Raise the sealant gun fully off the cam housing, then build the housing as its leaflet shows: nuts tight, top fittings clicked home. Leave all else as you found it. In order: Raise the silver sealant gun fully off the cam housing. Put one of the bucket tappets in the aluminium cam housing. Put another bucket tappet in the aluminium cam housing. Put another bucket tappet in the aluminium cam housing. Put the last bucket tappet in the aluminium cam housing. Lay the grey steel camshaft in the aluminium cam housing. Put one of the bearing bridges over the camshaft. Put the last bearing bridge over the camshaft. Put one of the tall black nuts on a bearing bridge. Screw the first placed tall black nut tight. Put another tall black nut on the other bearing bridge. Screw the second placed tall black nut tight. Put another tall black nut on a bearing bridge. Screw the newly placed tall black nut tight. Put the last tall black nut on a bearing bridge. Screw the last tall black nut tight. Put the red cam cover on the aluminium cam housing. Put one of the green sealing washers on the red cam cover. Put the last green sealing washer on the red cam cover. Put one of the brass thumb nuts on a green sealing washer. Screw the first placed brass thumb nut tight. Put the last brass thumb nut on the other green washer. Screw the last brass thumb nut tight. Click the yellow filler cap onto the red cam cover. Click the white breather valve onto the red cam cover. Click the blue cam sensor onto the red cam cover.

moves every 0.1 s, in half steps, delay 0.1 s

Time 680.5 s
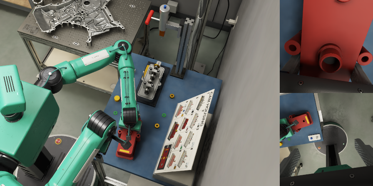C561 R469785351500600500466500406110e414769287 L488898413500600501402500518078e473839505

L520444565497422500500
L523462568499420499500
L524468566500422500500
L523470565500424500500e462484544
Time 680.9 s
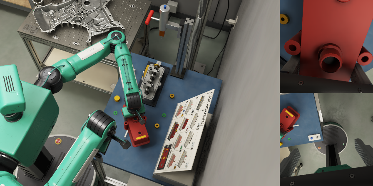C561 R468785351500600500466500406110e414769287 L492887427499600500407499463078e465835516

L522468564499422499500e463482537
L522466564500422497500e462484538
L523466565501422499500
L522468566500424500500
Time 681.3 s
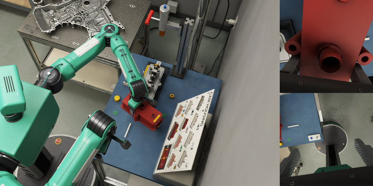C561 R468785351500600500466500406110e413770287 L498882441499600500443500418078e457831525

L523468568499422499500
L522468566500422497500
L522466566500422497500
L522466566501422499500
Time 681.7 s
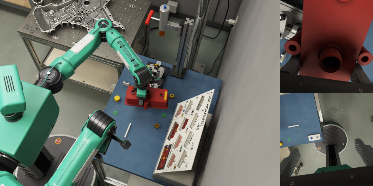C561 R468785351500600500466500406110e414770287 L503876455499600500497500400078e449830531

L520468568501424499500
L519472566501426499500
L520472565500428497500
L519476558501432499500
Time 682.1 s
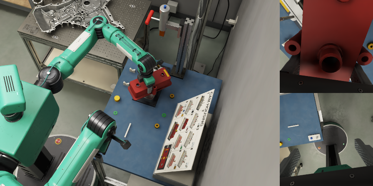C561 R468785351500600500466500406110e413770287 L508871470499600499551500414078e443829535

L519480549501440499500
L514486542501448499500
L512490537501454499500
L507500530501462499500
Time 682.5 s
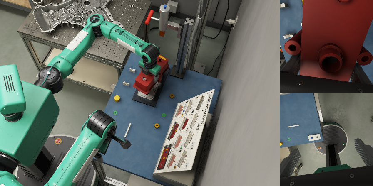C561 R468785351500600500466500406110e413770287 L512868481500600499584500446078e439829538

L504510524501472499500
L502516516501484499500
L500514506501494499500
L499508499
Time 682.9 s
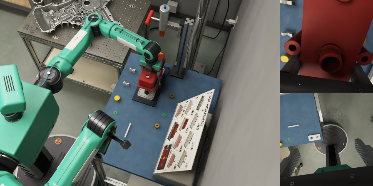C561 R468785351500600500466500406110e413770287 L514871487500600499594500465078e437829539

L497500497
hold
hold
hold
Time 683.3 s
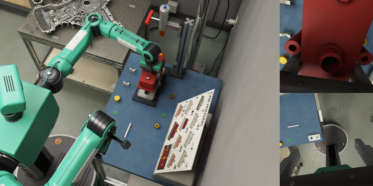C561 R468785351500600500466500406110e413770287 L514873487500600499594500465078e437829539

L499492499503500500500
L499494499
L499498499504500499500
L497502500
L496504499
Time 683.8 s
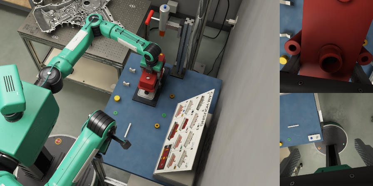C561 R468785351500600500466500406110e413770287 L514874487500600500594500465078e438829539

L496504499
L496504499
L496504499
L496504499
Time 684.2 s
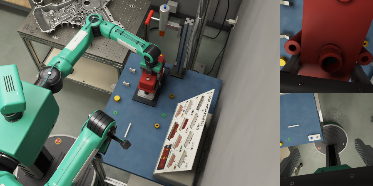C561 R468785351500600500466500406110e413770287 L514876487500600501594500465078e437830539

L496504499
L497504497
L497502497
L497502497
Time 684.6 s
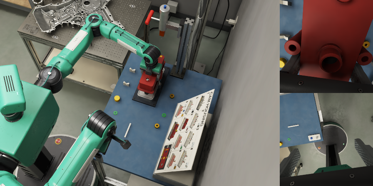C561 R468785351500600500466500406110e413770287 L514878487500600501594500466078e437830539

L496504499
L496504499
L496504499
L497504497
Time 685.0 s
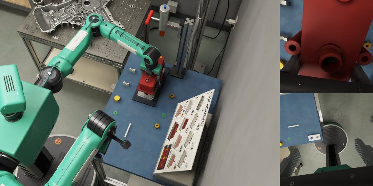C561 R468785351500600500466500406110e413770287 L514881487500600501594500466078e437830539

L497504497
L497504497
L496504499
L496504499
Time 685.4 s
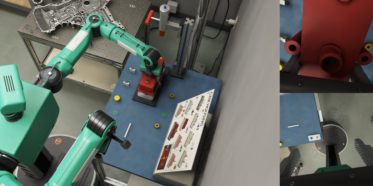C561 R468785351500600500466500406110e413770287 L514883487500600501594500466078e437830539

L496504499
L497504497
L497504497e507496499
L497504497e507496499
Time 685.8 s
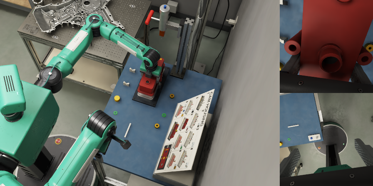C561 R468785351500600500466500406110e413770287 L514886487500600501594500465078e437831539

L497502497e504498499
L496504499
L496504499
L496504499
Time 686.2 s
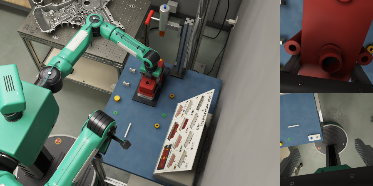C561 R468785351500600500466500406110e413770287 L514888487500600501594500465078e437830539

L497504497
L497504497
L497504497
L497504497
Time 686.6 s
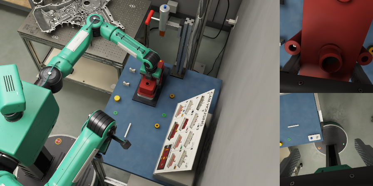C561 R468785351500600500466500406110e413770287 L514890487500600501594500466078e437830539

L497504497
L497504497
L497504497
L497506497
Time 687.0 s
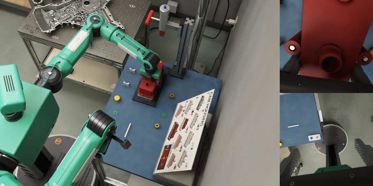C561 R468785351500600500466500406110e413770287 L514893487500600501594500466078e437831539

L497506497
L497504497
L497504497
L497504497
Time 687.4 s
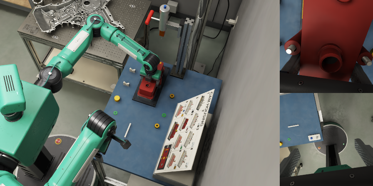C561 R468785351500600500466500406110e413770287 L514895487500600501594500466078e437831539

L497502497
L497496497
hold
hold
L499494499
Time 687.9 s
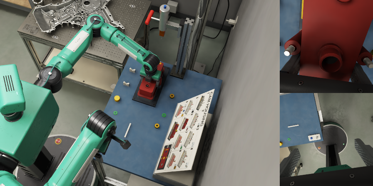C561 R468785351500600500466500406110e414770287 L514896487500600500594500466078e437831539

hold
hold
hold
L497498497500500500516
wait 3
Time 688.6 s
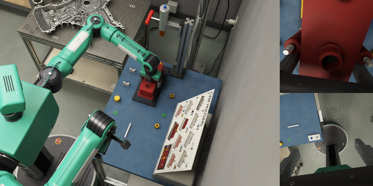C561 R468785351500600500466500406110e413770287 L514896486500600500594500466094e438831539

L496488501
L496466501
L493438496
L486414489
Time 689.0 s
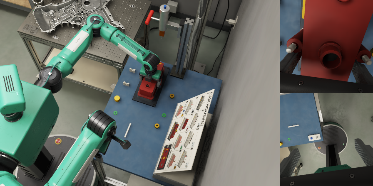C561 R468785351500600500466500406110e414770287 L514894487500600500594500466094e437831539

L474406480
L459410468
L442432454
L428466440
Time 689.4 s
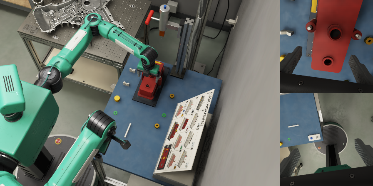C561 R468785351500600500466500406110e414770287 L510876483501600500594500466094e436829540

L418496433501500501460
L415520433501498501460
L418534435499498501460
L420544435499500501475
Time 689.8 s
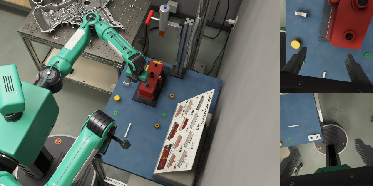C561 R468785351500600500466500406110e414770287 L494873470501600501594500466066e434829540

L425546437
L423548438
L426550441
L429556444e530508487
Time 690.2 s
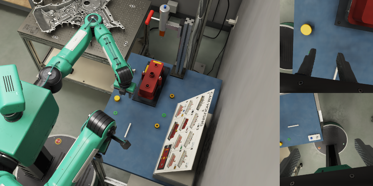C561 R468785351500600500466500406110e414770287 L478883457500600501594500466041e436830539

L440556449
L457552463
L472546478
L484534490
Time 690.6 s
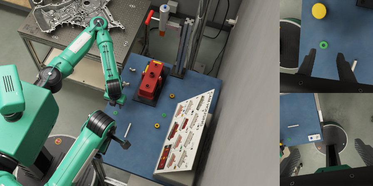C561 R468785351500600500466500406110e414770287 L466895447500600501594500466041e442833536

L494522497
L497510500
hold
hold
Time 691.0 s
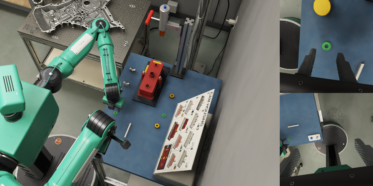C561 R468785351500600500466500406110e414770287 L465900446500600501594500466041e443834535

L499516499
L499536499499500499500
L499546499
L499544499
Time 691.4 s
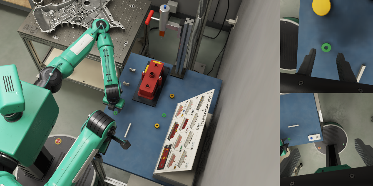C561 R468785351500600500466500406110e414770287 L465904446500600501594500466041e443835535

L499534499
L497522500
hold
L499500499
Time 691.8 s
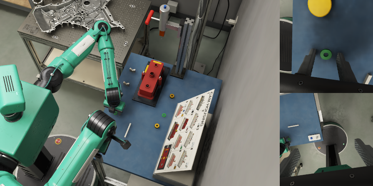C561 R468785351500600500466500406110e414770287 L465912446500600500594500466041e444837534

L499498499
L499498499500500500460
L497498500499500501460
L497498500500500500460
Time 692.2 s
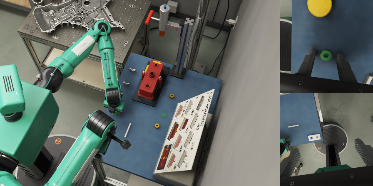C561 R468785351500600500466500406110e414770287 L465912446500600500594500466041e444837534

hold
L497498497500500500467
hold
hold
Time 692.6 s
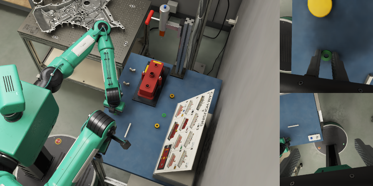C561 R468785351500600500466500406110e414770287 L465912446500600500594500466021e444837534

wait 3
L500472500
L506442503
L520420514
L537414525
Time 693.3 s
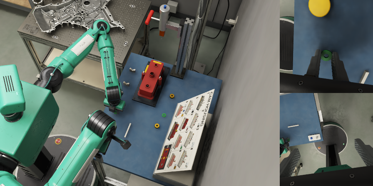C561 R468785351500600500466500406110e414770287 L466907446500600500594500466021e443836535

L555420538
L570430546
L577446553
L581456555
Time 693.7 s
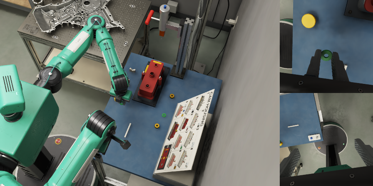C561 R468785351500600500466500406110e414770287 L477891454500600499594500466021e438831538

L582462559
L584464560
L585466559
L587464558500502497500
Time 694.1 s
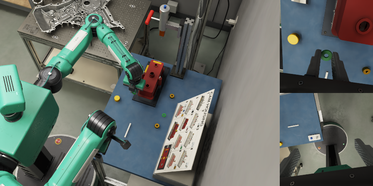C561 R468785351500600500466500406110e414770287 L494883466499600499594500466021e437830539

L582466553e523494489
L578470552503500497500e527496487
L570474546e530498484
L564476543e530498484
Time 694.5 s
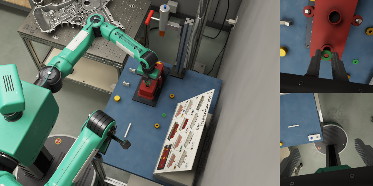C561 R468785351500600500466500406110e414769287 L512876478500600499594500465021e440829537

L557482536
L548492531
L534508522
L523518517
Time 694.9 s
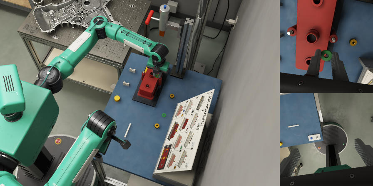C561 R468785351500600500466500406110e414770287 L525873486500600500594500466021e445829534

L510522510
L504518504
L500512500
L497506497
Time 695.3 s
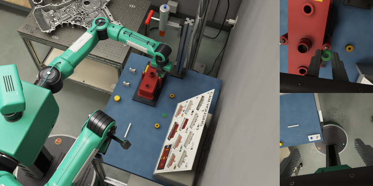C561 R468785351500600500466500406110e414770287 L529877489500600500594500466021e446830533

hold
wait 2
L497498500
L497502503
L497504503499500501500
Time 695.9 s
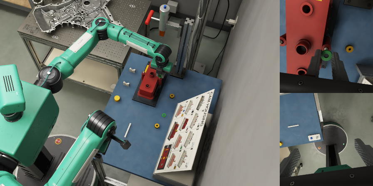C561 R468785351500600500466500406110e414770287 L529878489501600500594499466021e446830533

L499506501
L497506500
L497508500
L496508499
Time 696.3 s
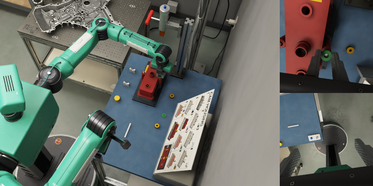C561 R468785351500600500466500406110e414770287 L529880489500600499594500466021e446831533

L496508499
L497508500
L499508499
L497506497
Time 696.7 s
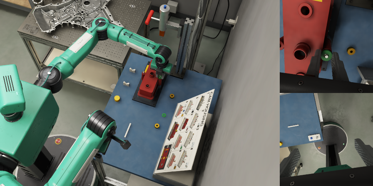C561 R468785351500600500466500406110e414770287 L528883489500600499594500466021e446831534

L497506497
L497506497
L499508499
hold
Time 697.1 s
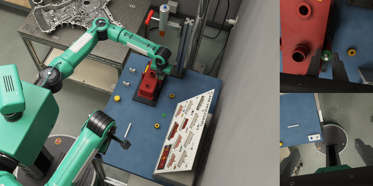C561 R468785351500600500466500406110e414770287 L528884489500600499594500466021e446831533

hold
L497500500
hold
hold
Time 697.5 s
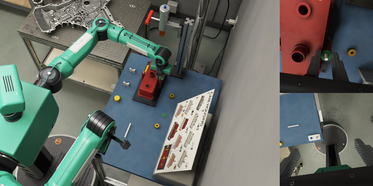C561 R468785351500600500466500406110e414770287 L528885489500600499594500466021e446831533

hold
L497498500
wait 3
L497498497500500500514
L497498497500500500513
hold
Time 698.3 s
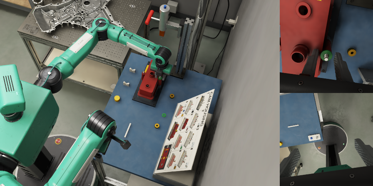C561 R468785351500600500466500406110e414770287 L528885489500600499594500466035e446831533

hold
L497486497501502499500
L497462494501506499500
L498446482503520497500
L503454452506546497500
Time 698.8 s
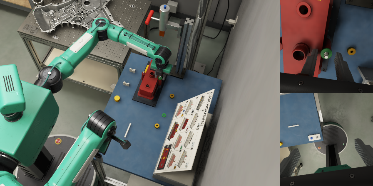C561 R468785351500600500466500406110e414770287 L528882489500600500593500464034e446831533

L508476426508568494508
L512502416508578494500
L511520418507578493500
L512530419506576491500e535504470
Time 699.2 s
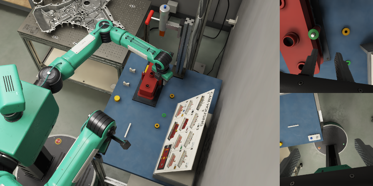C561 R468785351500600500466500406110e414770287 L530877476504600504570500428034e453831529

L509532419504578490500
L509532419503578489500
L507536419503576489500
L507540422500574489500
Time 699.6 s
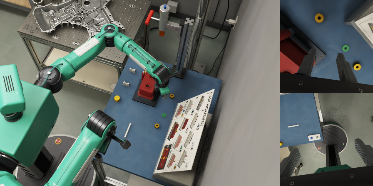C561 R468785351500600500466500406110e414769287 L533884459513599502520500402042e459833523

L505546429499568490500
L504552445499552493500
L504548465499534496500
L501538482499516496500
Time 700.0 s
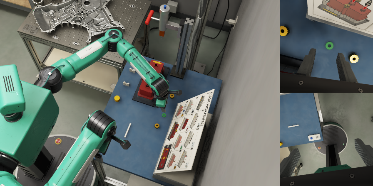C561 R468785351500600500466500406110e414769287 L535894445519598495473500404042e463837518

L499522493
L497508497499500499500
hold
L497498500500500500500
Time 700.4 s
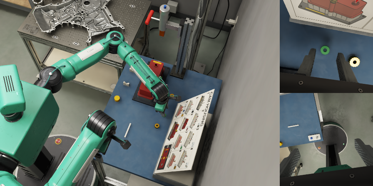C561 R468785351500600500466500406110e414769287 L535900442520598492466500406042e464839517

hold
hold
L499516499
L501536499501500501500e508508489
L501548499e508510489
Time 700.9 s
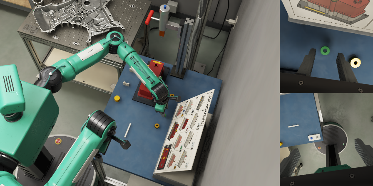C561 R468785351500600500466500406110e414769287 L535902442520598492466500406042e464840517

L500544500
L499534499
L497522500
L497510500
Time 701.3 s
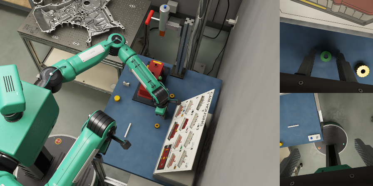C561 R468785351500600500466500406110e414770287 L536911443519598493466500406042e465842516

hold
L499498499501500499460
L499498499500500500460
L499498499500500500460
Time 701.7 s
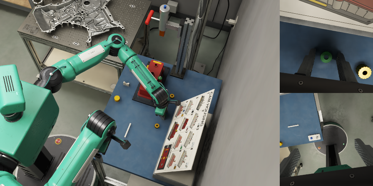C561 R468785351500600500466500406110e414769287 L536912443519598493466500406031e465842516

L499498501500500500477
hold
hold
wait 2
L497470500
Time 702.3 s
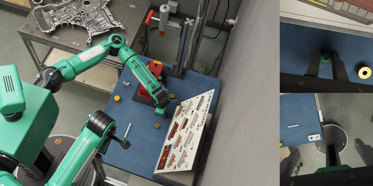C561 R468785351500600500466500406110e414769287 L536912443519598493466500406022e465842516

L496440504
L489414517
L479406530
L468408550
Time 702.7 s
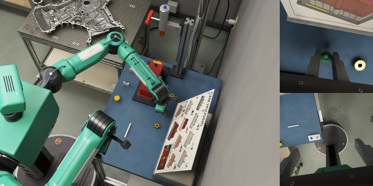C561 R468785351500600500466500406110e414769287 L535902444519598493466500406022e463839518

L459418564
L454432578
L452442585
L450452588500500500500
